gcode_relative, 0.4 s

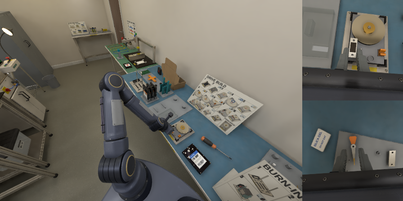R 435 -620 71, -25 6 -97, 23 97 0, 26. L 450 97 63, 57 -30 -76, -47 -88 0, 17. Camera 44 39 736, 61 34 -71, 49 -87 0

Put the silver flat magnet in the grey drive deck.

T2 G91 G1 X0.4 Y0.6 Z-2.8 A0.0 B0.0 C0.0 S8.3
